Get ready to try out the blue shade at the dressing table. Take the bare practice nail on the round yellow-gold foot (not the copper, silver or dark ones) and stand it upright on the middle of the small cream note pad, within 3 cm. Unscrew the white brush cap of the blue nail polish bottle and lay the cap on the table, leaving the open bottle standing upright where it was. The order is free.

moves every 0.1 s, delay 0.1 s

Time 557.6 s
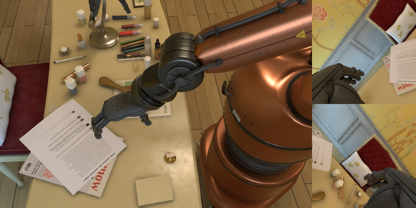C555 R467638430500600500400500491081t513490603i518589604m503589605r489590602e558556447 L482630329500600500600500509080t513510603i518411604m503411605r489410602e578554329

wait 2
Li501500500r500509501
Lm501500500r500536496
Li502500500m502500500r502553473
Lr502543457
Lr502519463
hold
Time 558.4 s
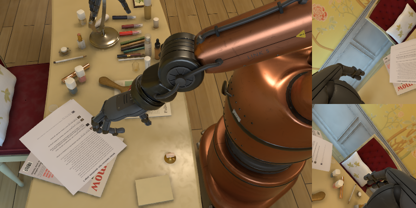C555 R467638430500600500400500491081t513490603i518589604m503589605r489590602e558556447 L482630329500600500600500509080t513510603i520411604m505411605r491464577e578554329

Lr500501494
Lr500500496
Rm500499500 Lr500499497
Ri498500500m500484499r500491501
Ri496500500m500463488r500464495
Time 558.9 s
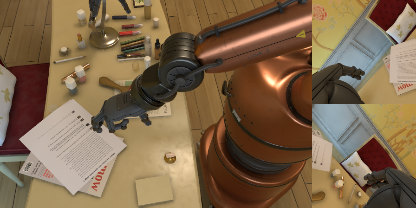C555 R467638430500600500400500491081t513490603i518589604m503589605r489590602e558556447 L482630329500600500600500509080t513511603i520411604m505411605r491467556e578554329

Ri496500500m501454468r502447472
Ri497500500m502466463r502458456
Rr502482465
Rr501497483
Rm500499495r500499494
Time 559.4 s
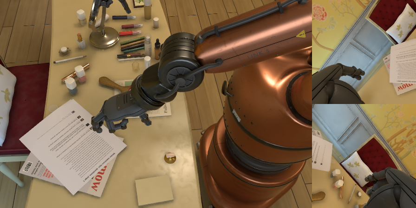C555 R467638430500600500400500491061t513490603i513589604m505537569r491534563e558556447 L482630329500600500600500509080t513511603i520411604m505411605r491466556e578554329

Rm500500496r500500495 Lt500499500i500501500m500501500
L502503501500503500500t500488501i500515501m500512500
L506509503500508500500t500488501
L512518507500516500500t500486501i500512500m500512500
L517528511500525500500t500494500i500504500m500505500
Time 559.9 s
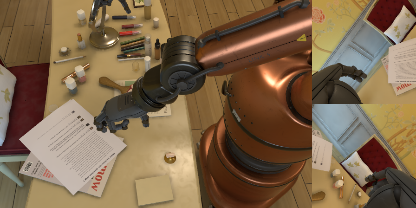C555 R467638430500600500400500491061t513489603i513589604m505537563r491534556e558556447 L483632330500600500600500503067t513501604i520423605m505420605r491466556e578554328

L520533513500531500500t500495500i500503500m500505500
L521534514500533500500t500499500i500501500m500501500
L521534515500534500500t500491500i500505500m500504500r500500499
L522534516501534500500t500499500i500501500m500501500
L522536514501533500500t500490499i500505500m500506499r500500499
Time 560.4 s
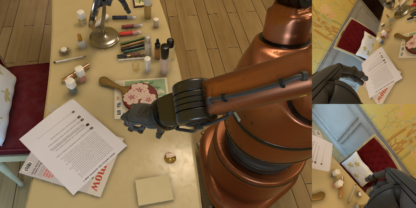C555 R467638430500600500400500491061t513489603i513589604m505537563r491534556e558556447 L494649337500600499586500449052t513493605i520429605m505427605r491466556e578562313

L520540513500532500500t500502500i500499500m500501500r500500501
L517545511500529500500r500500501
L516551510500525500500
L515554510500523500500
L514554511500522500500
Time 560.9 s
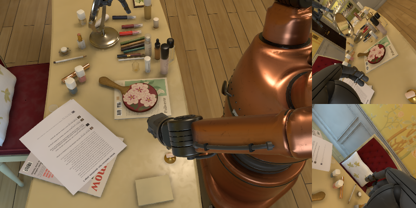C555 R467638430500600500400500491061t513489603i513589604m505537563r491534556e558556447 L504673344500600500545500411049t513491605i520430605m505429605r491466556e570581298

L512544509500518500500
L509529505500512500500
R501499500 L505514503500506500500
L502505501500502500500
hold
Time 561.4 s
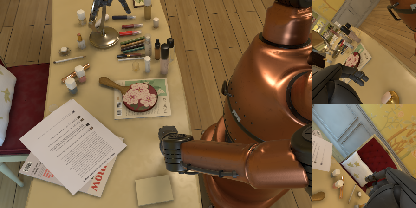C555 R467638430500600500400500491061t513489603i513589604m505537563r491534556e558556447 L510693348500600500518500402050t513492605i520430605m505429605r491466556e562597294

hold
L500500500
L500504501
L500511501500501500500
L500519501
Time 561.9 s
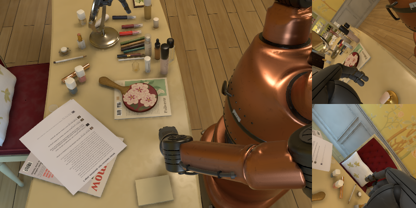C555 R467638430500600500400500491061t513489603i513589604m505537563r491534556e558556447 L510695348500600500517500401050t513492605i520430605m505429605r491466556e561598294

L499523501500501500500
L499522501
L500520500499501500500
L500514500
L500508500
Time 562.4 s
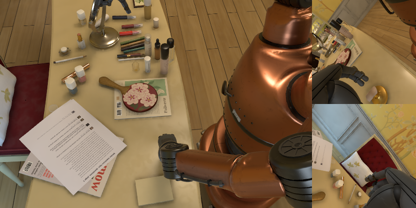C555 R467638430500600500400500491061t513489603i513589604m505537563r491534556e558556447 L510707348500600500515500401050t513492605i520430605m505429605r491466556e557607294

L501504500
hold
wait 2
Rt500512501i500489501 Lt500495500i500505500m500505500
L500499499
Rt500514501i500486501 Li500505500m500505500
